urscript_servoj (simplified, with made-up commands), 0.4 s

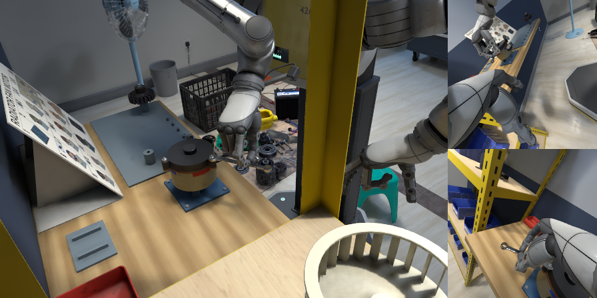R joints 117 22 -96 112 -124 63 -61, 484 161 108, 11 19 -97, 95 25 16, 0, tips 18 43 123, 20 60 124, 7 49 68, -11 47 61. L joints 89 121 -125 130 -53 33 108, 330 369 52, 0 -1 -100, -47 88 0, 104, tips 9 10 133, 26 -112 134, 7 -112 135, -11 -43 71. Torso joints 661. Base. Camera 901 583 553, -53 -63 -56, -72 69 -8
right: servoj([2.0467, 0.3818, -1.6811, 1.9475, -2.1620, 1.1006, -1.0666])
right: rq_move(255)
right: set_thumb([0.018, 0.043, 0.123])
right: set_index([0.020, 0.060, 0.124])
right: set_middle([0.007, 0.049, 0.068])
right: set_ring([-0.011, 0.047, 0.061])
left: servoj([1.5614, 2.1199, -2.1758, 2.2699, -0.9188, 0.5843, 1.8899])
left: rq_move(0)
left: set_thumb([0.009, 0.010, 0.133])
left: set_index([0.026, -0.112, 0.134])
left: set_middle([0.007, -0.112, 0.135])
left: set_ring([-0.011, -0.043, 0.071])
set_torso([0.661])
set_base([0.000, 0.000, 0.0000])

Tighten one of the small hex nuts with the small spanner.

right: servoj([2.0469, 0.3693, -1.6803, 1.9237, -2.1429, 1.1205, -1.0568])
right: set_thumb([0.019, 0.052, 0.119])
right: set_index([0.021, 0.051, 0.119])
right: set_ring([-0.011, 0.046, 0.062])
left: servoj([1.5614, 2.1188, -2.1758, 2.2694, -0.9186, 0.5840, 1.8903])
left: rq_move(1)
left: set_thumb([0.008, 0.010, 0.133])
left: set_middle([0.007, -0.113, 0.135])
set_base([0.000, 0.000, 0.0002])
